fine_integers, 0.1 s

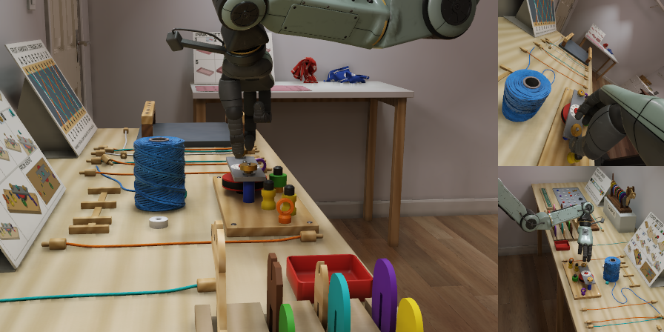R 611 146 122, -3 -2 -100, -4 -100 2, 37, tips 19 28 149, 31 84 150, 8 84 150, -14 48 80. Camera 514 1228 318, 7 -97 -21, -100 -8 1
61093,14573,12233,31237,-669,-440,3717,1934,2764,14901,3076,8383,15004,804,8399,15017,-1354,4846,8000

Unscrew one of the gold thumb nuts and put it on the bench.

60528,13825,11610,31293,-863,-231,3679,1945,2748,14861,3073,8294,14957,802,8430,14965,-1354,4845,8037
